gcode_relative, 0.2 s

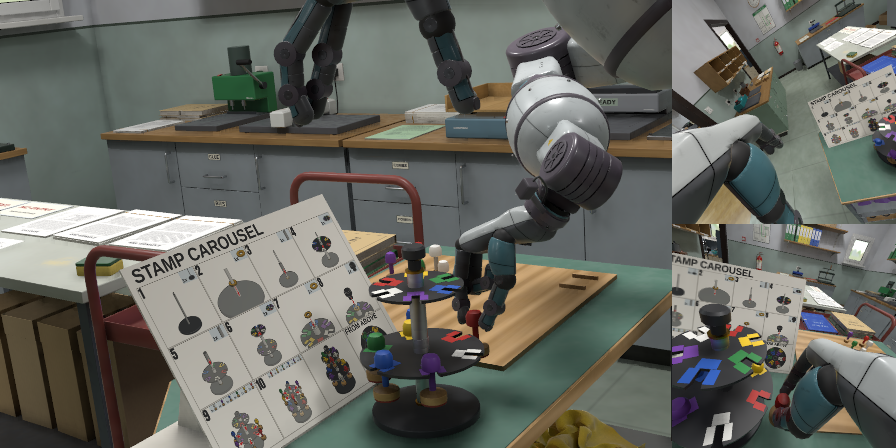R 558 150 116, 18 29 -94, 86 -52 0, 9, tips 21 37 153, 23 77 155, 9 56 79. L 511 605 489, 0 0 -100, -100 0 0, 119, tips 21 14 152, 30 -130 154, 6 -130 154. Base. Camera 241 1377 590, 38 -89 -25, -93 -37 -10

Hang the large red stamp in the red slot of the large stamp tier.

T1 G91 G1 X6.2 Y15.2 Z2.8 A0.0 B0.0 C0.0 S0.0
